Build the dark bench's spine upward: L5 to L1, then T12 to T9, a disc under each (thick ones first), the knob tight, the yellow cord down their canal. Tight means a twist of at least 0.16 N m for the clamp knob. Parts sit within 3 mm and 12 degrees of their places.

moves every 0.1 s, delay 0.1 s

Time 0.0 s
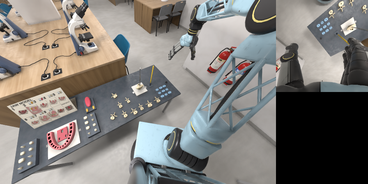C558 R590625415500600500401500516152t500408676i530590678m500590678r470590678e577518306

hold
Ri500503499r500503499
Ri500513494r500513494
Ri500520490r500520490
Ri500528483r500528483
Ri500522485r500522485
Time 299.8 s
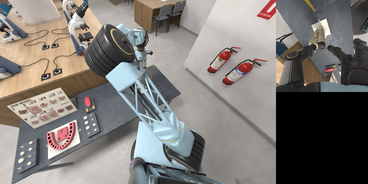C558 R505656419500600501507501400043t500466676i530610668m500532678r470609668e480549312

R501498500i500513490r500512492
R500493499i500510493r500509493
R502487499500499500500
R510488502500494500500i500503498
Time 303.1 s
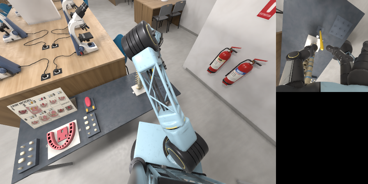C558 R540671439504600496577495436028t500473676i530625657m500525678r470625657e502557340

hold
Rt500503500m500497500
R499499501t500504500m500495500
Rt500504500
Rt500504500m500495500
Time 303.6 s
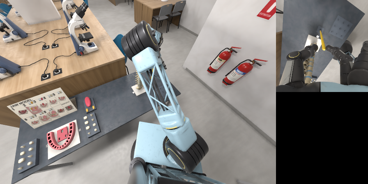C558 R540671439504600496577495436022t500476676i530625657m500521678r470625657e502557340

Rt500504500m500495500
Rt500504500m500495500
Rt500504500m500495500
Rt500504500m500495500
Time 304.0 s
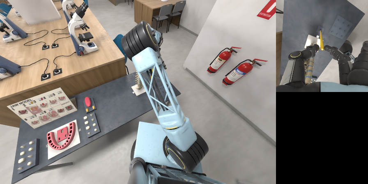C558 R540671439504600496577495436012t500480676i530625657m500516678r470625657e502557340

R501497500t500504500m500495500
R501494500t500499500m500499500
R500488500t500504498i500498502m500492496r500498502
R500483500t500510496i500493506m500484492r500493506
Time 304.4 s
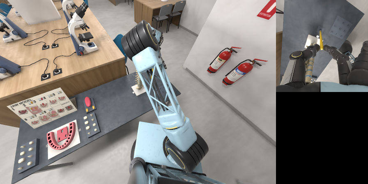C558 R540668439504600496577494436009t500481676i530625657m500513678r470624657e503556339

R500477500t500514494i500493506m500479490r500493506
R501475500i500492506m500481491r500492506
R500475499t500513495i500492506m500481491r500492506
R499477499i500492506r500492506
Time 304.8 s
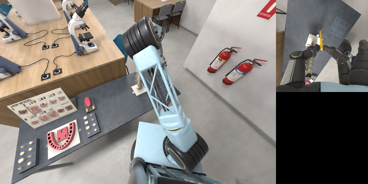C558 R540657439504600496577495436006t500483675i530614666m500512677r470614665e504552337

R499482500i500492505r500492505
R499488501i500492505r500492505
R500494501i500492505r500492505
Ri500492505r500492505
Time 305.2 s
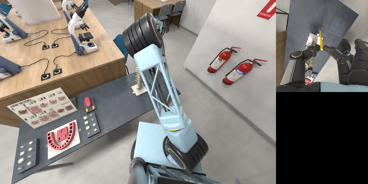C558 R539653439504600496577495436006t500483675i530606671m500512677r470606671e505550335

Ri500492504r500492505
hold
hold
R498490498500497500500i500496501r500499500
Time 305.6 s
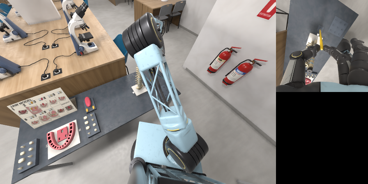C558 R539653439504600496577495436006t500483675i530598675m500512677r470598675e505550335

R495479497500492500500e499491490
R492469495500488500500
R489465494500486500500r500498500
R487459493500484500500
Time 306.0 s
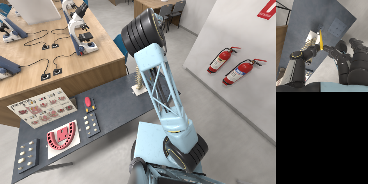C558 R535639437505600497587495452006t500483675i530594676m500512677r470596676e506544330

R486455493500483500500
R485455493499482500500
R485457493499482500500
R486457492499482500500
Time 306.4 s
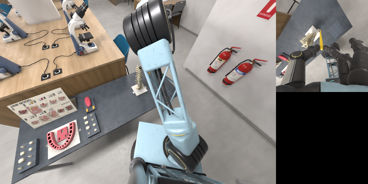C558 R530622434505600498596494474006t500483675i530594676m500512677r470595676e509536321

R487456491498482500500e506488488
R488457493498482501500e506491491
R487458494498482501500
R486457493499483500500
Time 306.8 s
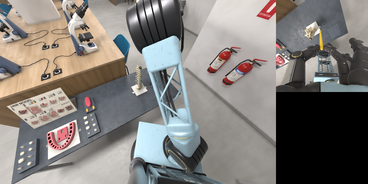C558 R524603431505600498600495501006t500483675i530594676m500512677r470595676e512531316

R485455491499483500500
R482456491500482500500
R479457492501482500500
R473462492501483501500
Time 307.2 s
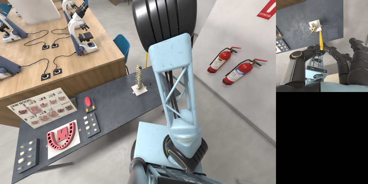C558 R514581426506600501595494531006t500483675i530594676m500512677r470595676e515527311

R469470494502484501500
R472487497501487501500
R479501498500491501500
R487507499499494500500
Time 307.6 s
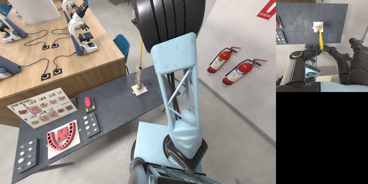C558 R504577425505600503588494547006t500483675i530594676m500512677r470595676e515525309

R493505498499497500500
R497502499
hold
R501500500
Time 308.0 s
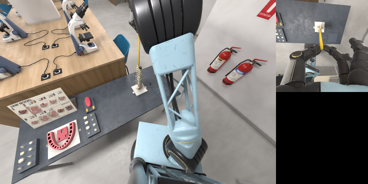C558 R502578425505600503587495549006t500483675i530594676m500512677r470595676e514526309

hold
hold
hold
R500501500
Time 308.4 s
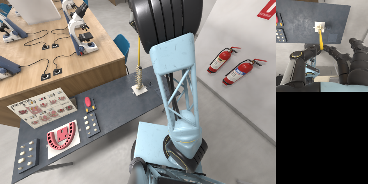C558 R502578425505600503587495548006t500483675i530594676m500512677r470595676e514526309

R499501501
R499502501
R499504500
R500506499
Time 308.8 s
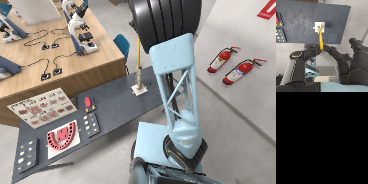C558 R502580425505600502587495548006t500483675i530594676m500512677r470595676e514526309

R500506499
R500507500
R500507500
R501506500e496501499
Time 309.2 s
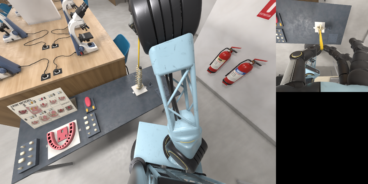C558 R502582425505600502587495548006t500483675i530594676m500512677r470595676e513526309

R501505500
hold
R500501500
hold
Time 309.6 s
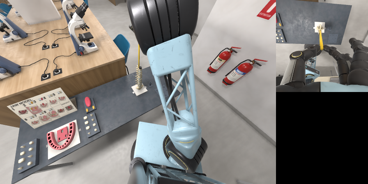C558 R502584425505600503587495548006t500483675i530594676m500512677r470595676e512526309

hold
R500505500
R500510499
R500516500
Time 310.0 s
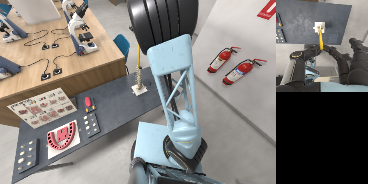C558 R502586425505600502587495548006t500483675i530594676m500512677r470595676e512526308

R500520500
R500527500
R500531499
R501533500
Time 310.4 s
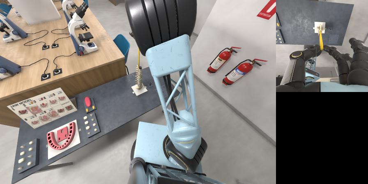C558 R502599425505600502587495548006t500483675i530594676m500512677r470595676e511526308

R501533500
R501533500
R500533499
R500533500e492505502
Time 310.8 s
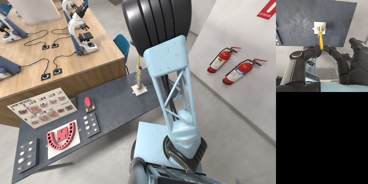C558 R502614425505600502587495548006t500483675i530594676m500512677r470595676e509528309

R500533501
R500533501
R500533500
R501533499
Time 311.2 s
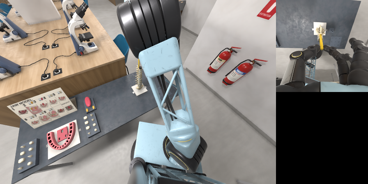C558 R502627425505600502587495548006t500483675i530594676m500512677r470595676e506530311

R501533500
R501532500
R500532501
R500533500t500513494m500482492r500499501
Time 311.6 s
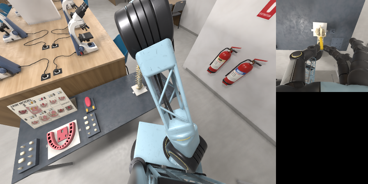C558 R502642425505600502587495548006t500483675i530594676m500512677r470595676e504534315

R500531500e491509507
R501526500
R501521500
R501516500
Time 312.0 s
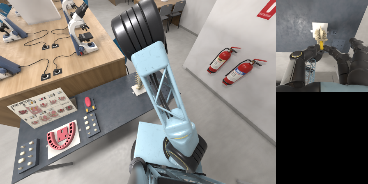C558 R502655425505600502587495548006t500483675i530594676m500512677r470595676e501537318

R501511499
R500507499
R500504500
R500502500
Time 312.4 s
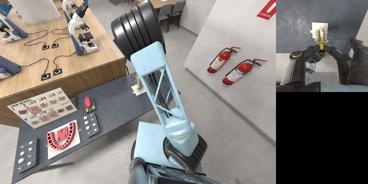C558 R502658425505600502587495548006t500483675i530594676m500512677r470594676e500539319

hold
hold
hold
Rt500510496m500486494
R500499500t500503499m500495498
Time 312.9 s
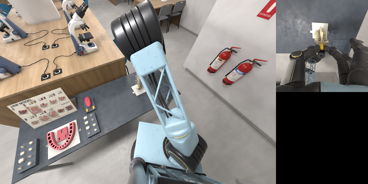C558 R502657425505600503587495548007t500483675i530594676m500513678r470594676e500539319

Rt500499500m500501500
R500498500
R500493500t500499500
R500486500t500499500m500500499
R500476499t500497500i500502499m500503500r500502499
R501468497t500492500i500511495m500509500r500511494
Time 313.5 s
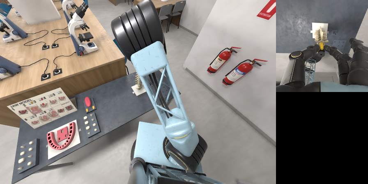C558 R502653425505600503587495548010t500481675i530594676m500515677r470594676e502536317

R502462495t500489500i500520489m500513500r500517491
R503460491t500487500m500513500r500517490
R505461486t500487501i500515490m500512501r500516489
R506464482t500487501i500511492m500512501r500514490e509484477
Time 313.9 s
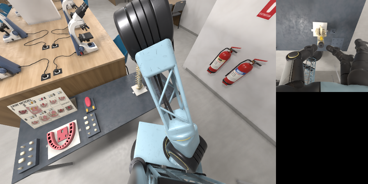C558 R503637422504600503587495548035t500470675i530612666m500528678r470611667e506529309

R507472481t500487500i500510493m500512500r500510492e508486479
R505481483t500487500m500512500r500506495
R504489488t500487500i500504497m500512500
R503493492t500488500m500512500
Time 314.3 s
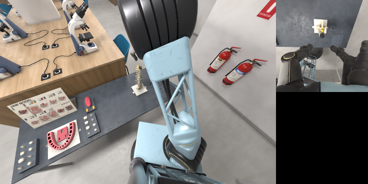C558 R505625414504600503587495548067t500453676i530624657m500544678r470624658e510524301

Rt500488500m500512500r500501499
hold
R500500500t500496500
hold
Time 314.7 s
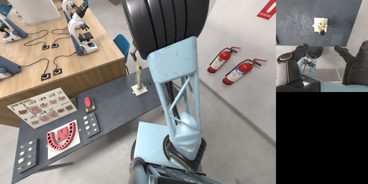C558 R506625413505600503587495548088t500443676i530624658m500554678r470624657e511523301

hold
hold
hold
hold
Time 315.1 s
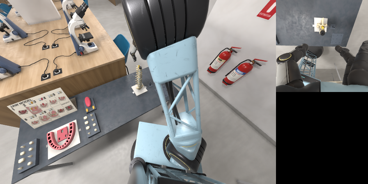C558 R506625413505600503587495548089t500443676i530624658m500555678r470624657e511523301

hold
hold
hold
hold
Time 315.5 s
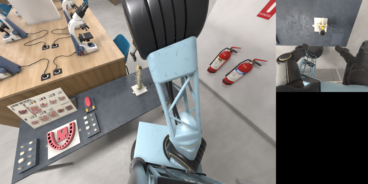C558 R506625413505600503587495548089t500443676i530624658m500555678r470625657e511523301

done
